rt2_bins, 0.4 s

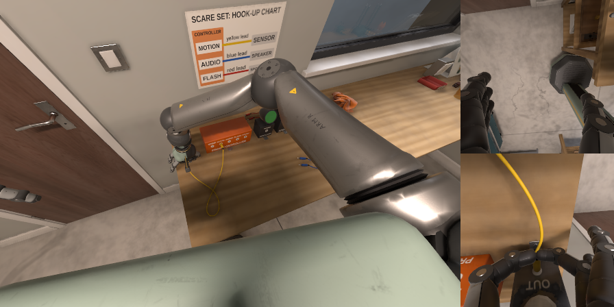R 537 120 48, 19 9 -98, -20 98 5, 0, tips 0 -11 130, 23 79 145, 0 6 132, -23 78 145. L 307 469 337, 0 0 -100, 0 -100 0, 126, tips 0 76 145, 23 -74 147, 0 -74 147, -23 -74 147. Base. Head -10 55. Camera 125 -9 661, 56 -10 -82, -17 -99 0

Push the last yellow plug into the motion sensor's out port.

0 133 128 128 128 128 131 255 128 128 128 128 128 128 128 128 128 128 128 128 128 128 128 128 128 128 0 128 128 128 128 128 128 128 128 128 128 128 128 128 128 128 128 128
